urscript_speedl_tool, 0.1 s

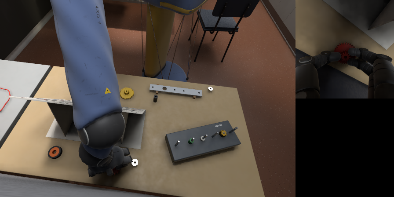R -110 635 84, 0 100 0, 92 0 40, 16, tips 0 -22 158, 15 18 159, -15 17 160. Base. Camera 1472, 4 85 53, 100 -4 0

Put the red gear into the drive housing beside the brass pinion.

speedl(in_tool([-0.002, 0.001, -0.079, 0.00, 0.00, 0.00]), a=5)
rq_move(252)
set_thumb([0.000, 0.000, 0.000])
set_index([0.000, 0.000, 0.000])
set_middle([0.000, 0.000, 0.000])
set_base([0.000, 0.000, 0.00])
